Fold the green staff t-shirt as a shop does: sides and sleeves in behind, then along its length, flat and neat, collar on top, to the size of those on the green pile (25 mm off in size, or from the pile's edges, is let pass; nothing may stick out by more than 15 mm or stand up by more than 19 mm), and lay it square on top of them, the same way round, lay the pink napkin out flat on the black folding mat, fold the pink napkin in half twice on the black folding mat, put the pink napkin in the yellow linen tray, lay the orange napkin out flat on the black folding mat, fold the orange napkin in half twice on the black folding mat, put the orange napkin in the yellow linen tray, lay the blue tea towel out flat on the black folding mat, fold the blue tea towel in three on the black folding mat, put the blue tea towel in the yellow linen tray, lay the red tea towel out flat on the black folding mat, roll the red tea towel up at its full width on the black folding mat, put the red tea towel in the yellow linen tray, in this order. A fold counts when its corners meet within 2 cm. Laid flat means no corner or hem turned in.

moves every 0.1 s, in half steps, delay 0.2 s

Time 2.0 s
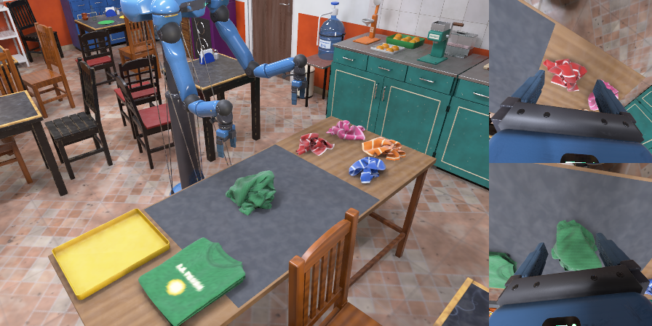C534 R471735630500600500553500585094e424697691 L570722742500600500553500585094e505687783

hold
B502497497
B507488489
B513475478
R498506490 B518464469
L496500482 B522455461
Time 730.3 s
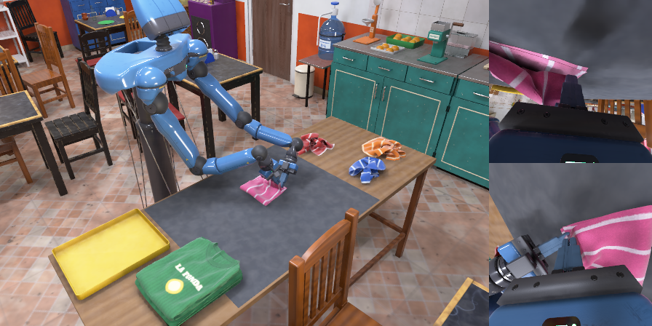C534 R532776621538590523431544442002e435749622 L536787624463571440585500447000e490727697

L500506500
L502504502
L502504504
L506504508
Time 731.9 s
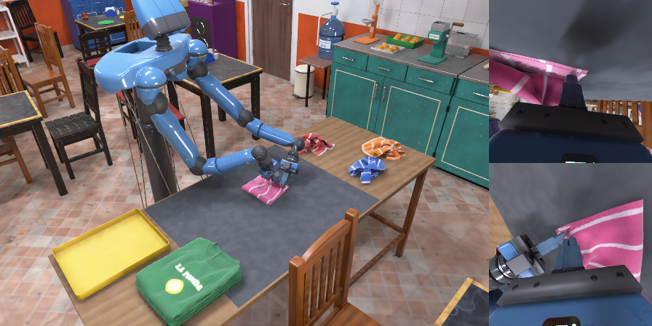C534 R532776621538590523431544442002e435749622 L539788627463571440585500447000e493725698

L520474530
L529470546
L535468557
L531472551
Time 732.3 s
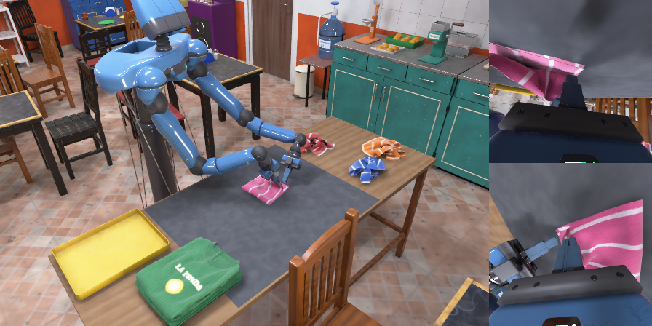C534 R532776621538590523431544442002e435749622 L542783631463571440585500447000e493725700

L521480534
L510490518
hold
hold
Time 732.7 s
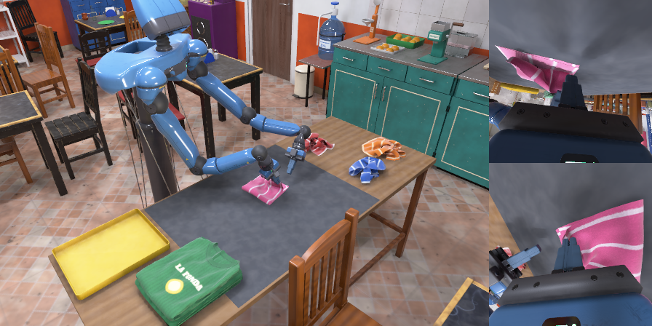C534 R532776621538590523431544442002e435749622 L548777641463571440585500447000e496724705

hold
R500500502498500502500 L502496506504492498500
R500502502494500506500 L504492514508482496500
R502502504494500508500 L506490526508480496500
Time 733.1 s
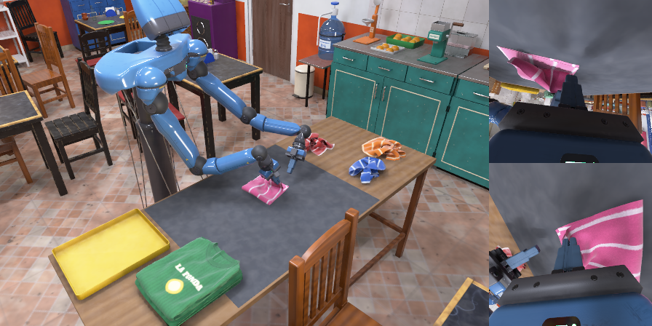C534 R532776621538590523431544442002e435749622 L549777641463571440585500448000e497724705

R506502508494500508500 L507486534508480498500
R508502506494500506500 L509484542508480498500
R510504506494500506500 L507482546508480496500
R510506508494500506500 L505482544508480496500
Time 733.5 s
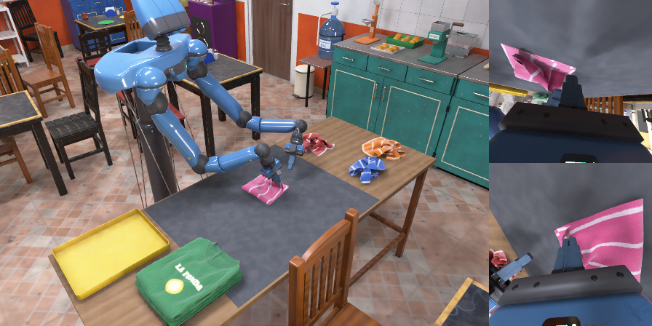C534 R533777622533593519429537440002e438747622 L550775648475576440592501462000e491732709

R510506510494500506500 L503484540508482498500
R510506508494500508500 L501488536508482498500
R510506508494500508500 L496492530508480498514
R508506508494500508500 L490494522510478498507
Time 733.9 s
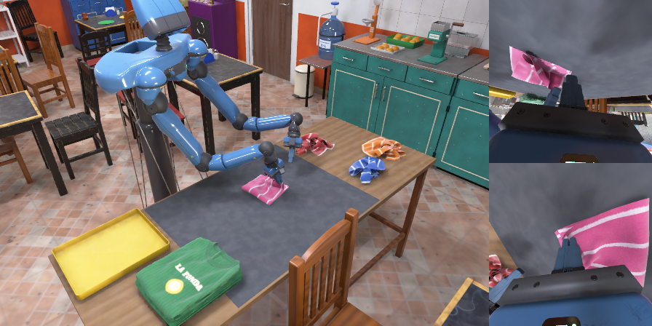C534 R535779624528595514427531439002e442745624 L552771657486580442597500476000e485738714

R508508508494500508500 L488496514510478500509
R510510508494500506500 L482498508510478502500
R510512510494500508500 L478498506510478502500
R510512510494500508500 L476498504510478502507
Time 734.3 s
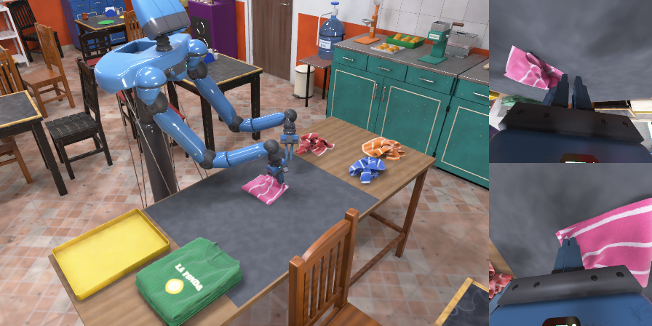C534 R537780625522597510425523437002e446742625 L550770662496584446600501493013e480743716

R512514512494500508500 L474498504510478502509
R512516510494500508500 L472498502510480502500
R510516510494500508500 L472500500510478502504
R510514510494500508500 L474500498510478502500
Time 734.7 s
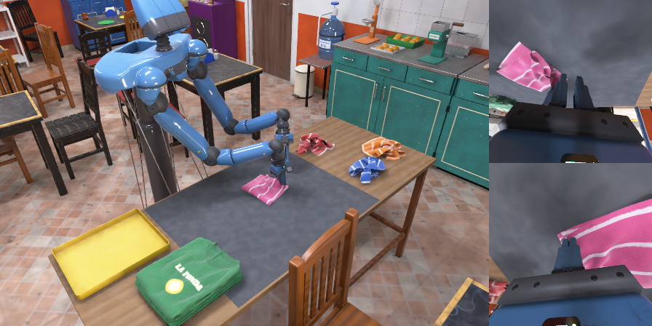C534 R540784628516599505424515437002e451739627 L544769663503588453599502510017e473746716

R510514508494500508500 L478498498510478500505
R508512506494500508500 L480500498510478500500
R506508506494500508500 L482502498508478502504
R502508504494500508500 L488502500508478502500
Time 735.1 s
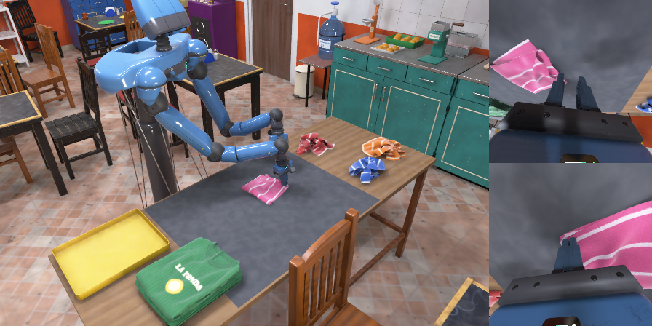C534 R542787630509600501424508436002e456734629 L539769662510591461596501527026e467749715

R500506502494500508500 L494500502510480502500
R500502500496500504500 L496500500506488502500
L500498500502496500500
L500498500
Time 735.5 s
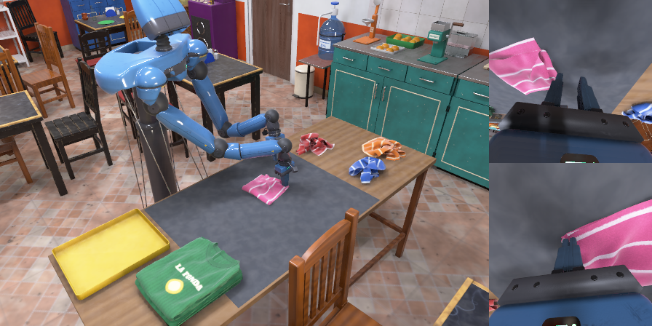C534 R543788630503600497423500436002e461730631 L536770662514594469591500542030e464750714

R500498500
R500498500 L500500500500502500503
R498488496502500494500 L504500498504510502500
R496476494504500488500 L508500494506518502507
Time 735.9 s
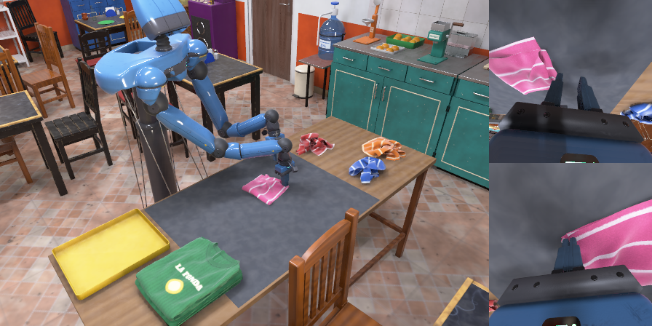C534 R543788630503600496423500436002e461730631 L536770662515594469591500543030e464750713

R490462488506500486500 L512500490506522502500
R484452484506500486500 L514500486508524502503
R482446482506500486500 L516500486508522502500
R480446482506500486500 L516500484506522502500
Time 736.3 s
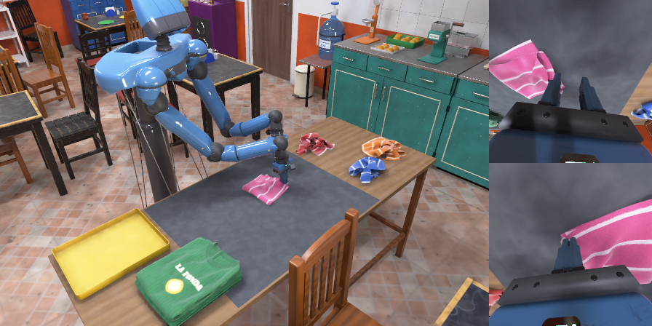C534 R541782628512599500424509436002e456734629 L539770661509595472595500530040e468748711

R478448480504502486500 L514502484506524496500
R478448478500502486500 L512502482506526492500
R474444472498502486500 L508502480504528490500
R469444467496502488500 L506504476504528490500
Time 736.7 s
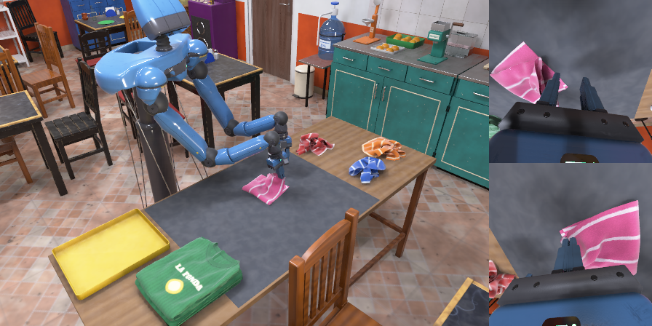C534 R537770624523597503425520437002e449740627 L542770657505597476599498512040e474744707

R465448465496504488500 L504504474504526490500
R465456463498504486500 L502504474504526490500
R467466463498502486500 L502506474504528490500
R467474461498502488500 L504508472504528490500
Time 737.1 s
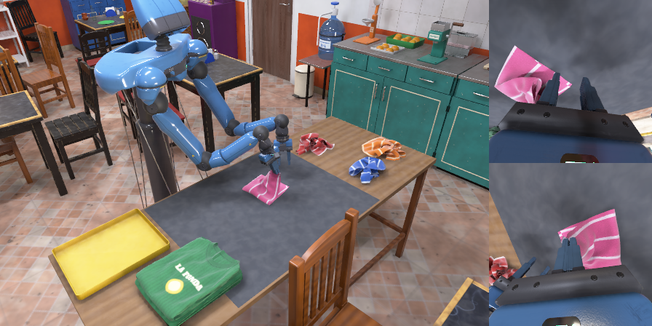C534 R530758617534594500426526438002e443744625 L543771652507597478599490490040e475742704

R465486461496502492500 L505510468508526494500
R463494461494502496500 L503510464512526498500
R461496459492502498500 L499514458512528500500
R459498457494502498500 L497516456512528500500
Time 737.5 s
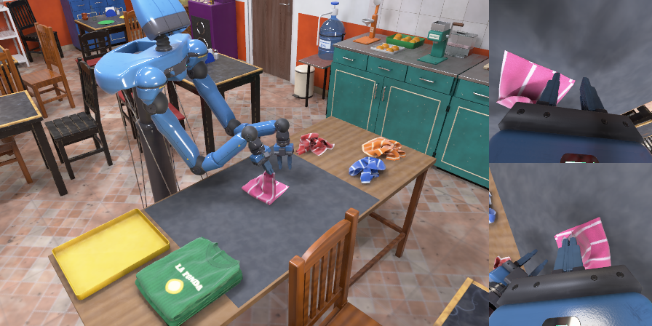C534 R522753608541591497427531439002e436748622 L544774645508598481594487469040e476740700

R459498457494502498500 L497514458512526500500
R459496457494502498500 L497512462514526500505
R457496457492502498500 L496510472514528498500
R457498455494502500500 L498506482510526498500
